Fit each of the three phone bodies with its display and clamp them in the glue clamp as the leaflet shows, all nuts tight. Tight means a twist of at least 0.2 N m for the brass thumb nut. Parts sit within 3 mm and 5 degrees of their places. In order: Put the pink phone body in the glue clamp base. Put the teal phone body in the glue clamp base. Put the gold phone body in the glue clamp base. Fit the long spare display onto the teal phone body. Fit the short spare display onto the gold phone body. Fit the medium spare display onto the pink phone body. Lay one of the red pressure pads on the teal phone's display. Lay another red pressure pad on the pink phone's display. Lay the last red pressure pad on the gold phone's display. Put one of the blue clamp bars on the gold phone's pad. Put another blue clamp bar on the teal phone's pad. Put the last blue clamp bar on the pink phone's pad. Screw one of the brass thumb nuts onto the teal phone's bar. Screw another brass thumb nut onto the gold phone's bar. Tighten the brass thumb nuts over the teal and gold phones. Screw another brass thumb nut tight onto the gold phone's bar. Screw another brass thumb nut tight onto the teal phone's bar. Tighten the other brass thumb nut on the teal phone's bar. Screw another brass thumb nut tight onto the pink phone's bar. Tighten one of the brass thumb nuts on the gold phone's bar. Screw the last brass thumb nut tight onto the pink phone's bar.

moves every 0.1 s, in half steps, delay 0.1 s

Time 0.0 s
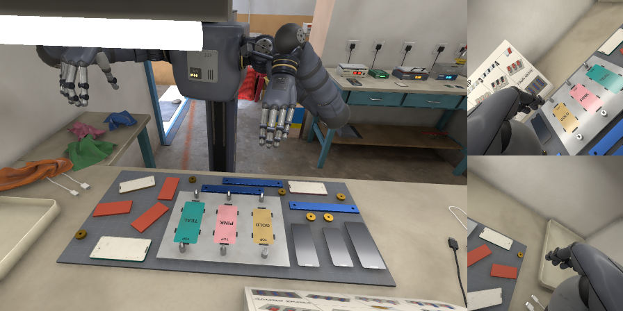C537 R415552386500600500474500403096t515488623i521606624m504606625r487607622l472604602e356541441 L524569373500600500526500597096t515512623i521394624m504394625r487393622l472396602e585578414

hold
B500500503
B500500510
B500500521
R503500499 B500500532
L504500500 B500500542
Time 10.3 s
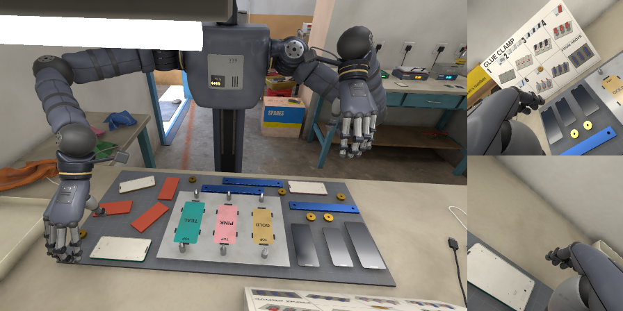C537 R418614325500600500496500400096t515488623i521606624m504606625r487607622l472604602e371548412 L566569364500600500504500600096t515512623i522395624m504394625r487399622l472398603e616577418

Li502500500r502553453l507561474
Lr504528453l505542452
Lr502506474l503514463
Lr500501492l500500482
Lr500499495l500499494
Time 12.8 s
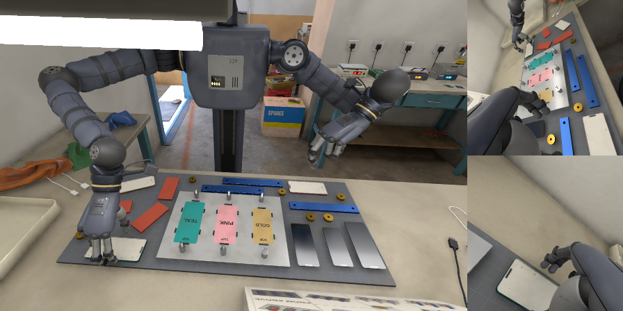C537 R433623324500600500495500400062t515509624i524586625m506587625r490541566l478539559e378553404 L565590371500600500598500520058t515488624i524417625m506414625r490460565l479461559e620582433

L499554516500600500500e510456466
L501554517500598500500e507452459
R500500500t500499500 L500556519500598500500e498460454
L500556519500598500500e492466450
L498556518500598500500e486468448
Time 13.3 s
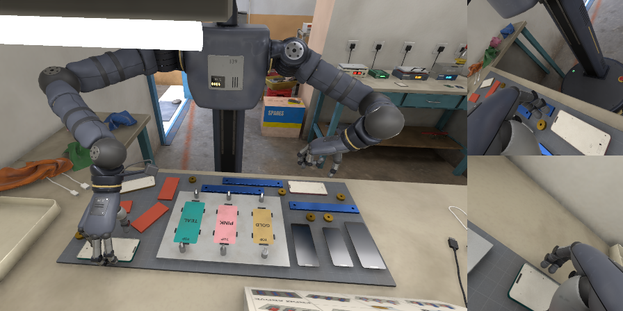C537 R433623324500600500495500400065t515507624i524587625m506587625r490540567l478539559e378553404 L565605376500600500576500435062t515492624i524415625m506414625r490460566l479461560e621573423

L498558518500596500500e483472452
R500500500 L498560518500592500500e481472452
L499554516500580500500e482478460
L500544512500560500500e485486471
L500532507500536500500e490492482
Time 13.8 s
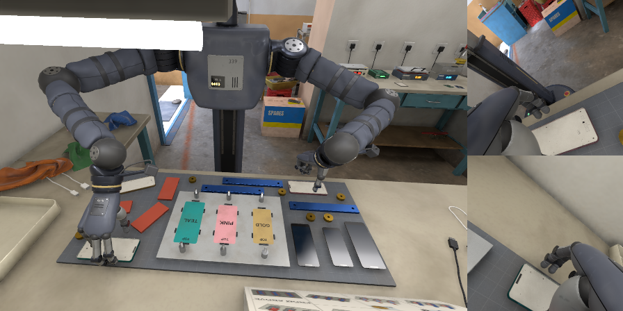C537 R433623324500600500495500400066t515506624i524587625m506587625r490540567l478539559e378553404 L565619380500600500505500400062t515492624i524415625m506414625r490460566l479461560e617566410

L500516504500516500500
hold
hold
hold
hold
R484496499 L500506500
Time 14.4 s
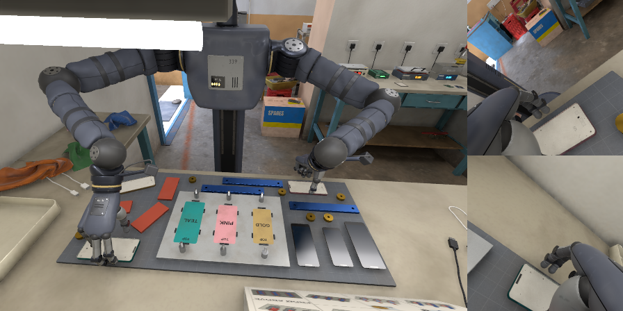C537 R433623324500600500495500400066t515506624i524587625m506587625r490540567l478539559e378553404 L565622381500600500494500400062t515492624i524415625m506414625r490460566l479461560e616565408

R469492500e487488513 L499514502e499496497
R465496499 L497516501e499492494
R469502500500498500500 L497510501e499490494
R481504500 L499506502
L500502500
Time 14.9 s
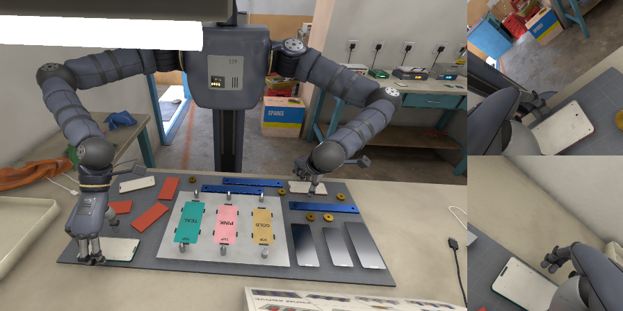C537 R426622324500600500495500400066t515506624i524587625m506587625r490540567l478539559e375552407 L565625381500600500494500400062t515492624i524415625m506414625r490460566l479461560e615564407

hold
hold
R500508500 Lt500496500i500504500m500504500
R500514500 Lt500495500i500505500m500505500
R499514502 Lt500495500i500505500m500505500
R502510501 Lt500496500i500505500m501505500
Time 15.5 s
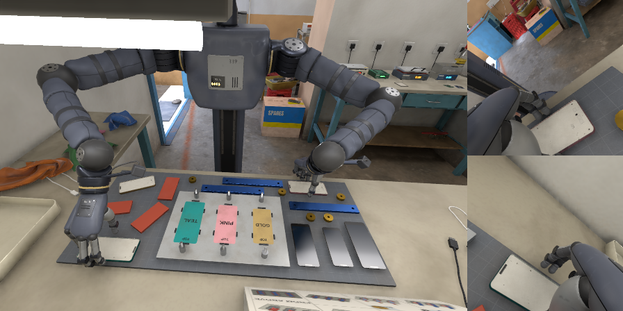C537 R425624324500600500495500400066t515506624i524587625m506587625r490540567l478539559e375552407 L565625381500600500494500400056t515489624i524418625m506417625r490460566l479461560e615564407

R502508501 Lt500496500i500505500m501505500
Lt500501500i500501500m500502500
R500500500 Lt500496500i500501500
Lt500492499i500502499m500502499r500500497l500500498
hold
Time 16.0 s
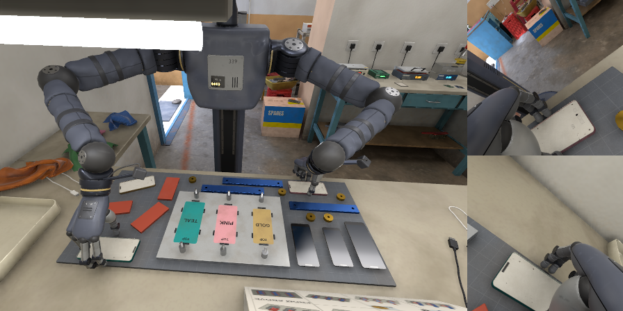C537 R425626324500600500495500400066t515506624i524587625m506587625r490540567l478539559e375553407 L565625381500600500494500400050t515486625i524421625m506421626r490460566l479461560e615564407

Lt501493499i500505500m500505499r500500497l501500497
Lt500494499r500500497
Lt500495500i499504500m500504500l500499498
Lt500494500i499504500m500505500r500499498l500499498
Lt500493499i499505499r500499498l500499498
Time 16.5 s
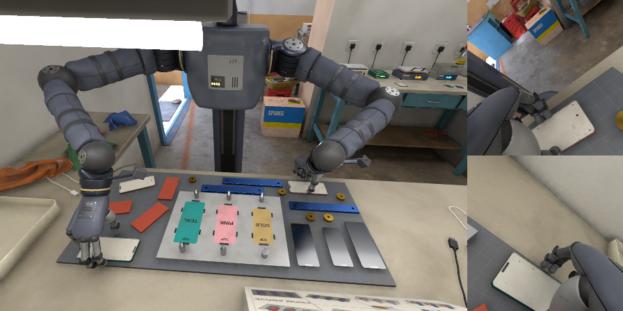C537 R425626324500600500495500400066t515506624i524587625m506587625r490540567l478539559e375553407 L565625381500600500494500400041t515481624i523425625m506424625r490460561l479460556e615564407

R500500500 Lt501492499m500505499r500499497l500499498
Lt501491499m500506499l500499498
hold
Li500503500r500499498l500499498
Rt500504500i500496500m500496500 L500502500
Rt500505500i500495500m500495500 L500492500500498500500
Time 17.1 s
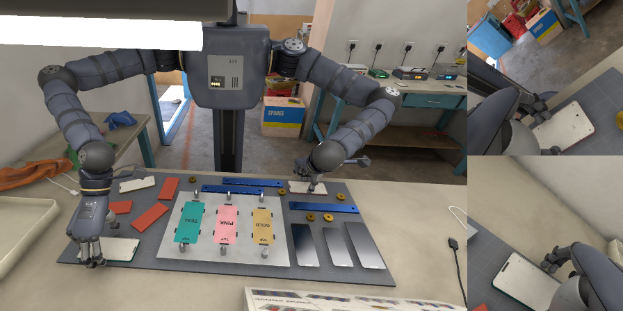C537 R425626324500600500495500400066t515506624i524587625m506587625r490540567l478539559e375553407 L565625381500600500494500400040t515480624i523427625m507424625r490458558l478458552e615564407

Rt500505500i500495500m500495500 L497480498500496500500r499499499
Rt500504500i500495500m500495500 L480462490500486500500
Rt500504500i500495500m500495500 L461450480500474500500
Rt500501500i500499500m500499500 L437450465500458500500
Rt500505500i499498500m500498500r500500498l501500499 L419458456500446500500
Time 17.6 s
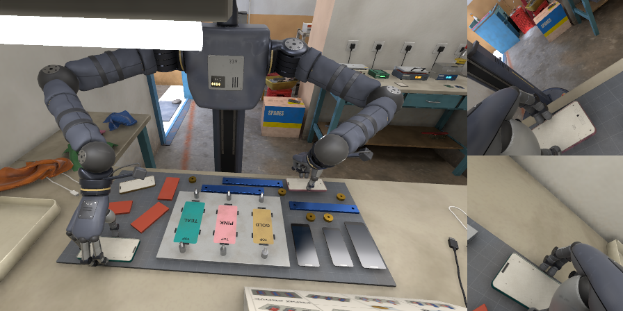C537 R425625324500600500495500400054t515512624i524581626m506581625r490540567l478539559e375553407 L561618379500600500505500400040t515480624i523427625m507424626r490457556l478458551e614562405

Rt500506499m500498499r500500497l501500497 L407466448502438501500
Rt500507499i500496499m500496499r500500497 L405474444500436500500
Rt500507499i500495499m500495499r500500497l500500497 L401482444500434500500e461500464
Rt500506500r500500497l500501498 L401488444499432502500
Rt501506500i500496500m500495500l500501498 L401494444499432502500
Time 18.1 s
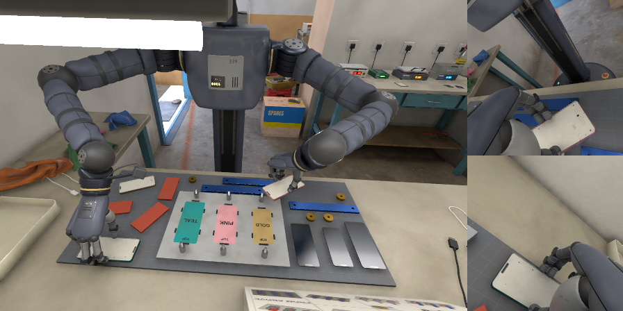C537 R425625324500600500495500400045t515517624i524578625m506578625r490540563l479539556e375553407 L537610365500600501556500417040t515480624i523427625m507424626r490457556l478458551e604563395

Rt501507499i500496500r500501498l500501498 L401500444499432502500
Rt501508499m500494499r500501497l500501498 L401508444497434501500
Rt501509499i500496500l500501498 L402516445497434501500e458508476
Rr500501497l500501498 L407528448497438501500e457508478
L420536451497444501500e460512481
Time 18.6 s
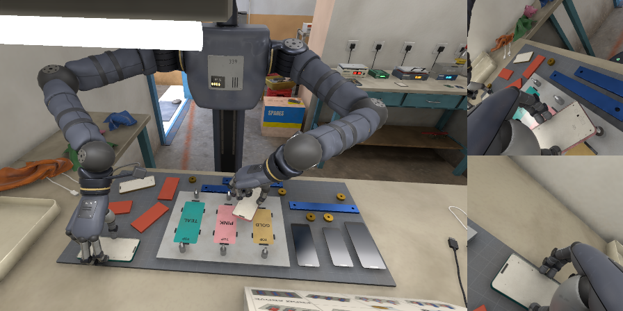C537 R425625324500600499495499400043t515518624i524575625m506578625r490541559l478541553e375553407 L511610350500600501594500465040t515480624i523427625m507424626r490457556l478458551e593565387

L445542467499462502500e469518490
Rr499501499l500500499 L470540483499480502500
L489526495497492501500
L497510498
hold
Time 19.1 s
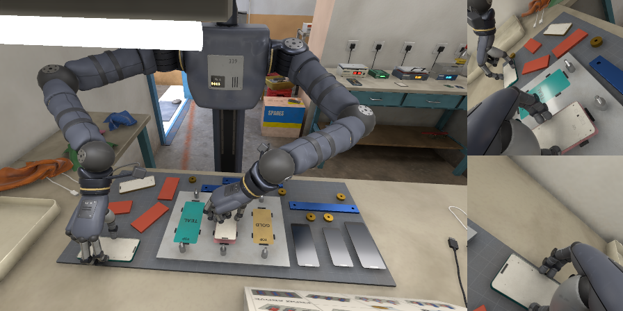C537 R425625324500600499495499400043t515518624i524575625m506578625r490542556l478542551e375553407 L498619342500600501600500495040t515480624i523427625m507424626r490457556l478458551e585569384

hold
L501504503
L501506503
L501508503
L500508500
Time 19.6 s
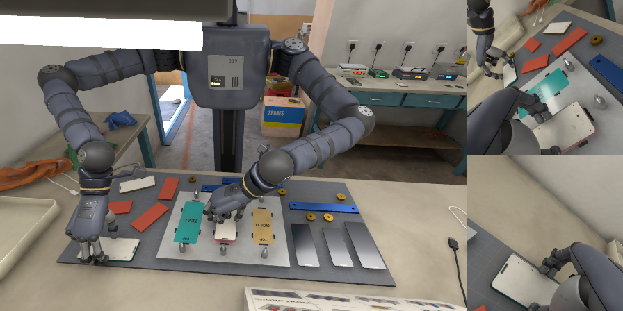C537 R425625324500600499495499400043t515518624i524575625m506578625r490542556l478542551e375553407 L498620343499600500600501495040t515480624i523427625m507424626r490457556l478458551e586569384

hold
hold
L498504499500498500500
hold
L497504498
